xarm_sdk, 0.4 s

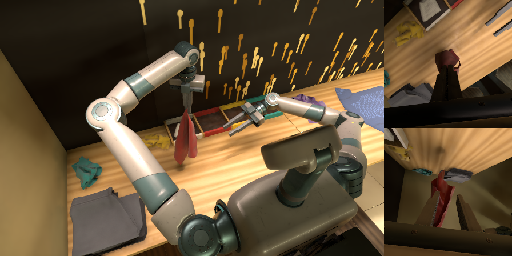R 549 -126 233, -8 94 -35, -100 -8 0, 40. L 579 71 411, 0 0 -100, -52 -86 0, 2. Base. Camera -118 326 1097, 63 -25 -73, -37 -93 -1
right.set_servo_cartesian([548.7, -125.9, 232.8, 179.3, 69.8, -85.9])
right.set_gripper_position(264)
left.set_servo_cartesian([578.5, 70.5, 411.4, 180.0, 0.0, -31.1])
left.set_gripper_position(12)
base.move(0.0, 0.0, 0.0)

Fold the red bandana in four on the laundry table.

right.set_servo_cartesian([548.6, -125.9, 232.8, 179.3, 69.8, -85.9])
left.set_servo_cartesian([578.0, 65.3, 411.7, 179.9, 0.0, -51.8])
left.set_gripper_position(33)
base.move(0.0, -0.1, 0.0)
